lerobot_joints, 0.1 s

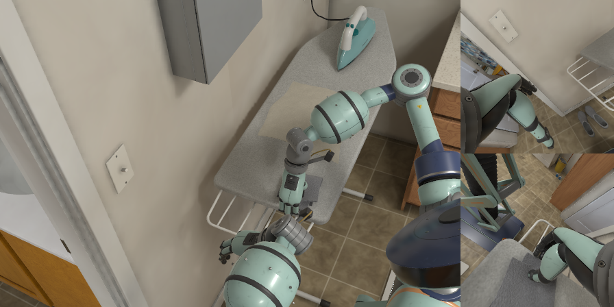R joints -50 124 46 117 118 -59 -48, 434 -257 900, 2 -33 -94, -2 94 -33, 32, tips 15 23 124, 21 69 125, 4 70 125, -12 71 122. L joints 123 32 -90 126 -95 90 -85, 426 53 1061, 0 0 -100, -100 0 0, 96, tips 15 12 123, 21 -106 124, 4 -106 125, -13 -107 122. Torso joints 302. Camera 117 577 2097, 36 -57 -74, -89 -45 -8
{"right_j1.pos": -49.9, "right_j2.pos": 123.7, "right_j3.pos": 45.6, "right_j4.pos": 116.6, "right_j5.pos": 117.7, "right_j6.pos": -59.2, "right_j7.pos": -47.5, "right_grip.pos": 33, "right_thumb_x.pos": 15.2, "right_thumb_y.pos": 22.6, "right_thumb_z.pos": 124.4, "right_index_x.pos": 21.2, "right_index_y.pos": 69.0, "right_index_z.pos": 124.6, "right_middle_x.pos": 4.1, "right_middle_y.pos": 70.2, "right_middle_z.pos": 124.8, "right_ring_x.pos": -12.2, "right_ring_y.pos": 71.0, "right_ring_z.pos": 121.8, "left_j1.pos": 122.6, "left_j2.pos": 31.7, "left_j3.pos": -90.1, "left_j4.pos": 126.3, "left_j5.pos": -95.2, "left_j6.pos": 90.4, "left_j7.pos": -85.5, "left_grip.pos": 100, "left_thumb_x.pos": 15.0, "left_thumb_y.pos": 12.0, "left_thumb_z.pos": 123.1, "left_index_x.pos": 21.1, "left_index_y.pos": -105.6, "left_index_z.pos": 124.2, "left_middle_x.pos": 4.0, "left_middle_y.pos": -106.2, "left_middle_z.pos": 125.3, "left_ring_x.pos": -12.6, "left_ring_y.pos": -106.9, "left_ring_z.pos": 121.5, "t1.pos": 301.8}

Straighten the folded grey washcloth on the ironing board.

{"right_j1.pos": -50.1, "right_j2.pos": 123.7, "right_j3.pos": 45.4, "right_j4.pos": 116.5, "right_j5.pos": 117.6, "right_j6.pos": -59.1, "right_j7.pos": -47.6, "right_grip.pos": 33, "right_thumb_x.pos": 15.1, "right_thumb_y.pos": 24.3, "right_thumb_z.pos": 124.4, "right_index_x.pos": 21.1, "right_index_y.pos": 72.7, "right_index_z.pos": 126.1, "right_middle_x.pos": 4.1, "right_middle_y.pos": 70.2, "right_middle_z.pos": 125.8, "right_ring_x.pos": -12.2, "right_ring_y.pos": 70.9, "right_ring_z.pos": 121.8, "left_j1.pos": 122.5, "left_j2.pos": 31.6, "left_j3.pos": -90.1, "left_j4.pos": 126.1, "left_j5.pos": -95.2, "left_j6.pos": 90.4, "left_j7.pos": -85.6, "left_grip.pos": 100, "left_thumb_x.pos": 15.0, "left_thumb_y.pos": 12.0, "left_thumb_z.pos": 123.1, "left_index_x.pos": 21.1, "left_index_y.pos": -105.6, "left_index_z.pos": 124.2, "left_middle_x.pos": 4.0, "left_middle_y.pos": -106.2, "left_middle_z.pos": 125.3, "left_ring_x.pos": -12.6, "left_ring_y.pos": -106.9, "left_ring_z.pos": 121.5, "t1.pos": 301.7}
